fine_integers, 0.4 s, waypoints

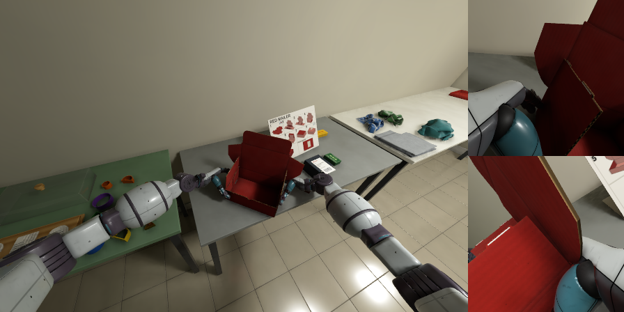R 643 -202 825, -42 83 -37, 90 42 -9, 119, tips 15 -16 150, 31 159 131, 6 161 132. L 680 16 836, -15 -78 -60, -99 16 4, 119, tips 22 21 147, 30 -136 150, 6 -139 150. Base. Head 0 42. Camera 156 -1 1516, 74 0 -67, 0 -100 0
64319,-20172,82490,-11265,-16598,-6578,11900,1522,-1574,15009,3094,15939,13087,605,16070,13155,67987,1632,83559,15196,-17488,7107,11900,2226,2116,14737,2975,-13648,14961,582,-13913,14980,0,0,0,-18,7346

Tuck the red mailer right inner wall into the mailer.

64950,-20776,82434,-12936,-15652,-7750,11900,1718,-1021,15215,3097,15928,13093,602,16067,13152,67897,1505,83497,15103,-17549,7057,11900,2181,2161,14739,3062,-13320,15051,586,-13918,14973,18,3,0,-20,7348
